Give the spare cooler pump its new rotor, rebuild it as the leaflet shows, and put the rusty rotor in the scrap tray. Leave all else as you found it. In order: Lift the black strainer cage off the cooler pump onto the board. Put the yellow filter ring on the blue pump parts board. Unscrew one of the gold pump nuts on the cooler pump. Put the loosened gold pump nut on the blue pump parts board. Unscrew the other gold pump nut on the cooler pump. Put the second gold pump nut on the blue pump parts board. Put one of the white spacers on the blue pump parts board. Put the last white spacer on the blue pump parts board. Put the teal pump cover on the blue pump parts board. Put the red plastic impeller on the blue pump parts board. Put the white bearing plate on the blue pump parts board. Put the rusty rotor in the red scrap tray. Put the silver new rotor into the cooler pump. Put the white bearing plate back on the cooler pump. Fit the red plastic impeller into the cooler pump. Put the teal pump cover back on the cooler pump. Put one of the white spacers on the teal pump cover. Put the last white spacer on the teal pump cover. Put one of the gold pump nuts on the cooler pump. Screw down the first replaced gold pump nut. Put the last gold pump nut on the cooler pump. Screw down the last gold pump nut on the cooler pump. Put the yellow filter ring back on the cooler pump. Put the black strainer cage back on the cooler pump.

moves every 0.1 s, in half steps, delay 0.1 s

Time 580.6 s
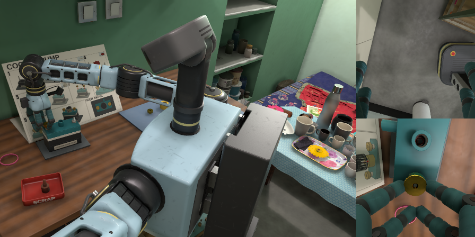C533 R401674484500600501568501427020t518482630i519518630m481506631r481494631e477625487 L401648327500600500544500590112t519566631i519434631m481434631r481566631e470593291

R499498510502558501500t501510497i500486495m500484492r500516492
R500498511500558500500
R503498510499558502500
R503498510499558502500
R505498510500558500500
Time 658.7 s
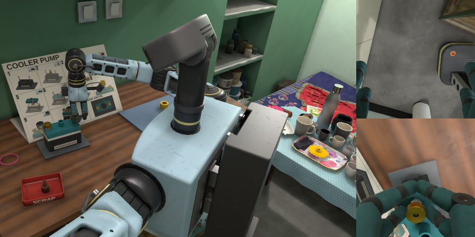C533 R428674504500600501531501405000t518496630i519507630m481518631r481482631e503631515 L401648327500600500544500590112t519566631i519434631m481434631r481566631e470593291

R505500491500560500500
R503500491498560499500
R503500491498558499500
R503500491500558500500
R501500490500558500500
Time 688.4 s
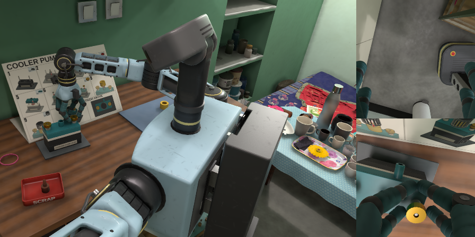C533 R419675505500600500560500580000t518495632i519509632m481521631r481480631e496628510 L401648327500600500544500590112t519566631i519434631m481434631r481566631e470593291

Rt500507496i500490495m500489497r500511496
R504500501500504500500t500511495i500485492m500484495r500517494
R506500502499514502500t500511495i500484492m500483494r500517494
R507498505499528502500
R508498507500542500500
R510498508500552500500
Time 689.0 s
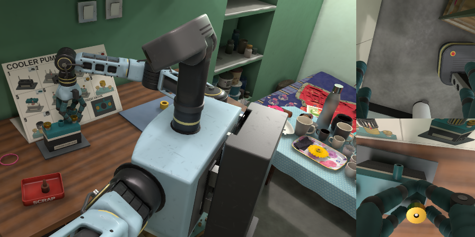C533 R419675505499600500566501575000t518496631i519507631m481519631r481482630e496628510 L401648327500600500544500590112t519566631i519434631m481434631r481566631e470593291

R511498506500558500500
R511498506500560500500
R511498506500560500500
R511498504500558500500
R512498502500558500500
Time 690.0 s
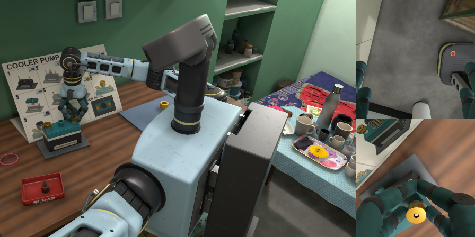C533 R423675507500600501600501495000t518496631i519507631m481519631r481482631e499629513 L401648327500600500544500590112t519566631i519434631m481434631r481566631e470593291

R513498498500558500500
R511498498500558500500
R512498496500560500500
R512500496499560502500
R510500495499558502500
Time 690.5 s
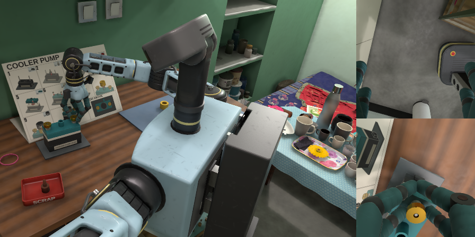C533 R426675507500600501587501452000t518496631i519507631m481518631r481482631e501630514 L401648327500600500544500590112t519566631i519434631m481434631r481566631e470593291

R511500493498558499500
R509498493498558499500
R509498493500558500500
R509498493500558500500
R507498492500560500500
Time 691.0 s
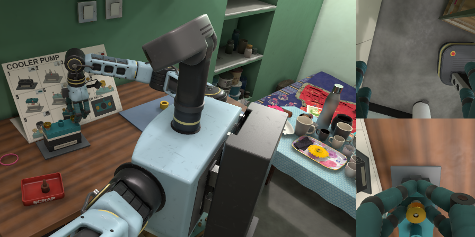C533 R428675505500600501557501418000t518496631i519507631m481518631r481482631e503631514 L401648327500600500544500590112t519566631i519434631m481434631r481566631e470593291

R506498489500560500500
R506500489500558500500
R503500491500558500500
R503498491500558500500
R503498491499560502500
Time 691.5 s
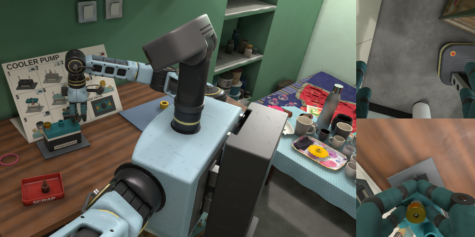C533 R429675503500600501515501401000t518496631i519507631m481518631r481482631e503632514 L401648327500600500544500590112t519566631i519434631m481434631r481566631e470593291

R501498490499558502500
R501498490499558502500
R500498489500558500500
R499498491498560499500e493496495
R499498491498560499500
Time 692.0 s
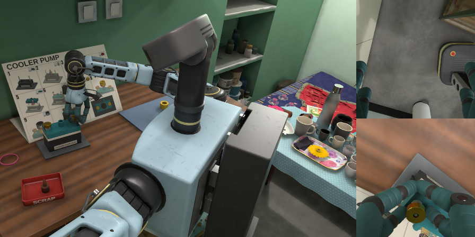C533 R428675501500600501469501405000t518496631i519507631m481518631r481482631e502633514 L401648327500600500544500590112t519566631i519434631m481434631r481566631e470593291

R498498493500558500500
R496500492500558500500
R496500492499558502500
R496498494499554502500
R498498495500544500500
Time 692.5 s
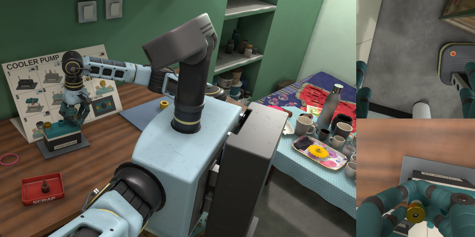C533 R427675499501600500430501428000t518496631i519507631m481518631r481482631e501633513 L401648327500600500544500590112t519566631i519434631m481434631r481566631e470592291

R499498497500532500500
hold
hold
hold
hold
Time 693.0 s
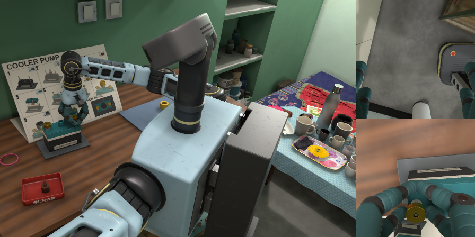C533 R426675498501600500416501446000t518496631i519507631m481518631r481482631e500634512 L401648327500600500544500590112t519566631i519434631m481434631r481566631e470592291

hold
Rt500508496i500487493m500487495r500515495
Rt500497499i500498497m500494498r500507498
Rt500484500i500513500m500504500r500496500
Rt500479500i500519500m500508500r500492500
Rt500482501i500518501m500508500r500491500
Rr500494500
Rm500502500
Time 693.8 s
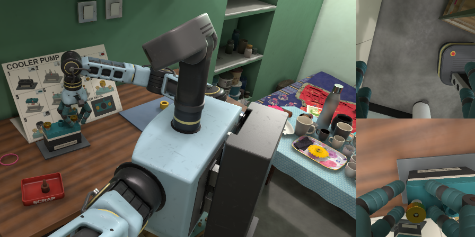C533 R426675498501600500416501446028t518477631i519521631m481524631r481476631e500634512 L401648327500600500544500590112t519566631i519434631m481434631r481566631e470592291

hold
R504500501500492500500
R506500502500474500500r500501500
R509500505500450500500
R511500510500422500500
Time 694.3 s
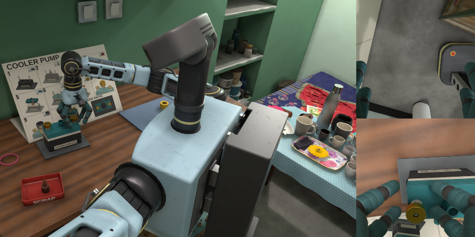C533 R427675498501600500419501441036t518474631i519526631m481527631r481473631e500634512 L401648327500600500544500590112t519566631i519434631m481434631r481566631e470592291

R512498515500404500500
R511498517500394500500
R507498517500392500500
R504500518500390500500
R502500518500390500500
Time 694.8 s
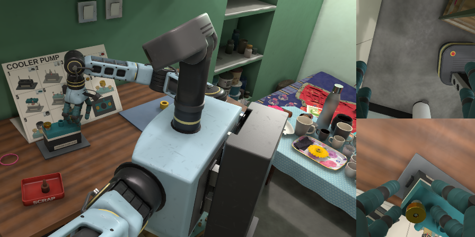C533 R428675501500600501477501403036t518474631i519526631m481526631r481474631e502632514 L401648327500600500544500590112t519566631i519434631m481434631r481566631e470592291

R500500517500390500500
R498500518500392500500
R495498515500392500500
R491498514500390500500
R488498511500390500500
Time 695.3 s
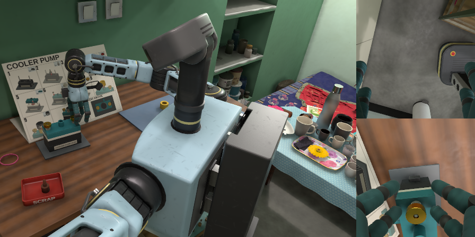C533 R428675505500600500558500418036t518474631i519526631m481526631r481474631e503631514 L401648327500600500544500590112t519566631i519434631m481434631r481566631e470592291

R487500508499390502500
R485498505499392502500
R486498504501392503500
R485498501502390501500
R487500500502398501500
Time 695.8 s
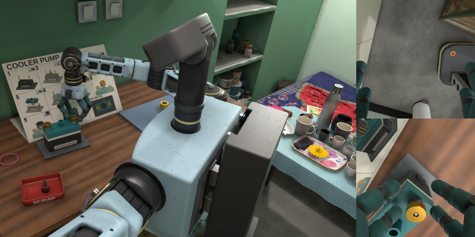C533 R424675507500600500599500489036t518474631i519526631m481526631r481474631e500629513 L401648327500600500544500590112t519566631i519434631m481434631r481566631e470592291

R488500498500416500500
R492498497499442502500
R498498499499470502500
hold
hold
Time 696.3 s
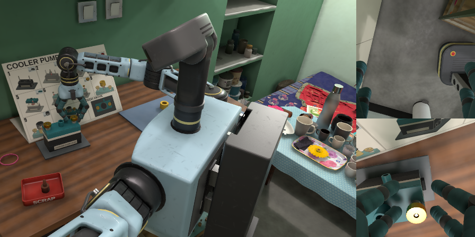C533 R421675507500600500590500544036t518474631i519526631m481526631r481474631e497628511 L401648327500600500544500590112t519566631i519434631m481434631r481566631e470592291

R503500499500500500500
hold
Rt500505500i500495500m500496500r500505500
hold
Rt500505500m500496500
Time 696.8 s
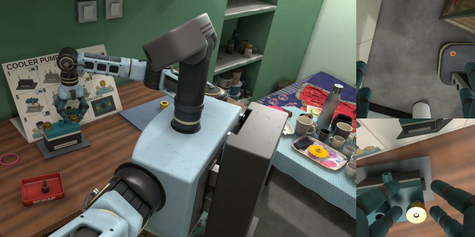C533 R421675506500600500588500547032t518476631i519524631m481525631r481476631e497628511 L401648327500600500544500590112t519566631i519434631m481434631r481566631e470592291

Rt500505500i500495500m500496500r500505500
Rt500505500i500495500m500496500r500505500
Rt500505500m500496500
Rt500505500i500495500m500496500r500499500
Rt500505500i500495500m500501500r500499500
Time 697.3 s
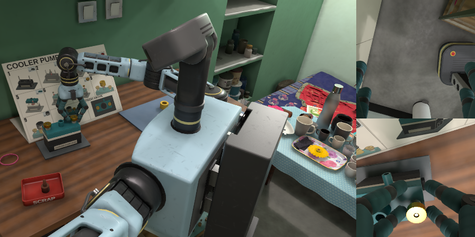C533 R421675506500600500588500547018t518484631i519518631m481521631r481481631e497628511 L401648327500600500544500590112t519566631i519434631m481434631r481566631e470592291

Rt500505500
Rt500505500i500495500
Rt500505500i500495500
Rt500505500
Rt500505500i500495500
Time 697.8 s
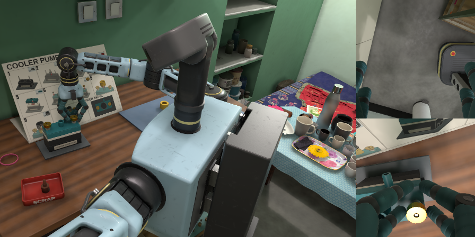C533 R421675506500600500588500547004t518491631i519511631m481522631r481480631e497628511 L401648327500600500544500590112t519566631i519434631m481434631r481566631e470592291

Rt500504500i500495500
Ri500495500
Rt500502499i500498499m500497500r500504499
Rt500507497i500492496m500491498r500510497
Rt500502499i500496499m500495500r500505500
R504498501500504500500t500503499i500495498m500497499r500504499
R506498502500510500500t500508496i500488494m500489496r500511496
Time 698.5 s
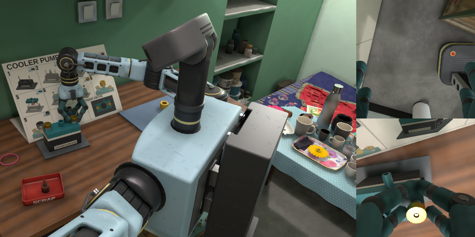C533 R421675506500600500588500547000t518495631i519508631m481520631r481482631e497628511 L401648327500600500544500590112t519566631i519434631m481434631r481566631e470592291

R506498502500520500500t500513493i500481490m500482493r500518492
R508498503500532500500t500513493i500480490m500481493r500520492
R509498503500540500500i500481490r500519492
R511498504500544500500m500482493
R510498501500544500500
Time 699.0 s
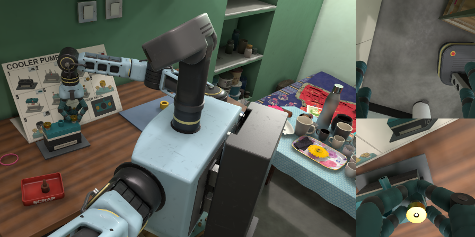C533 R422675507500600500595500530000t518496631i519507631m481519631r481483631e498628512 L401648327500600500544500590112t519566631i519434631m481434631r481566631e470592291

R510498501500546500500
R510498501500546500500
R510498501500544500500
R510498501500544500500
R511498500500544500500
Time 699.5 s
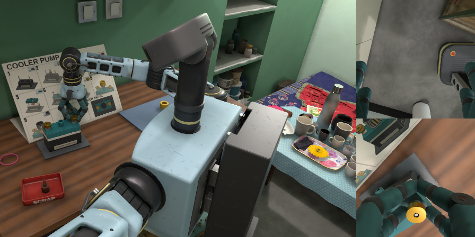C533 R423675507500600500600500496000t518496631i519507631m481519631r481483631e499629513 L401648327500600500544500590112t519566631i519434631m481434631r481566631e470592291

R511498500500544500500
R511498500500544500500
R511498500500546500500
R511498498499546502500
R511498498499544502500
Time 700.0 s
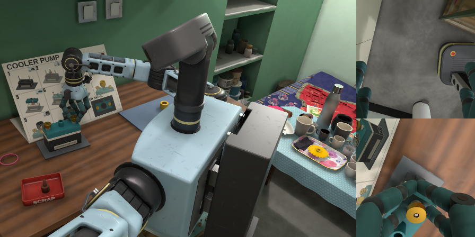C533 R425675507500600501593501462000t518496631i519507631m481519631r481483631e501630513 L401648327500600500544500590112t519566631i519434631m481434631r481566631e470592291

R510498497500544500500
R510498497500544500500
R510498495500544500500
R508498494500544500500
R506498494498544499500
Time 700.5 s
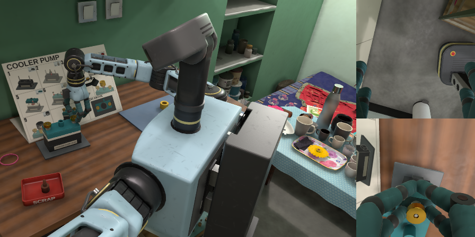C533 R427675506499600501574501433000t518496631i519507631m481519631r481483631e502630514 L401648327500600500544500590112t519566631i519434631m481434631r481566631e470592291

R506498494498546499500
R506500494500546500500
R506500494500546500500
R506500494499544502500
R506500494499544502500
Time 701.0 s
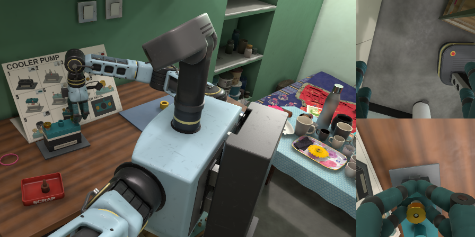C533 R428675505500600501546501411000t518496631i519507631m481518630r481483631e503631514 L401648327500600500544500590112t519566631i519434631m481434631r481566631e470592291

R505498493500544500500
R505498493500546500500
R505498493500546500500
R505498493500540500500
R504498495500530500500
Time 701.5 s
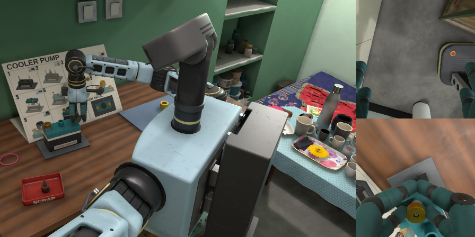C533 R429675503500600501513501401000t518496631i519507631m481518630r481483631e503632515 L401648327500600500544500590112t519566631i519434631m481434631r481566631e470592291

R501498496500522500500
R501498496500516500500
R502498501500498500500
hold
hold
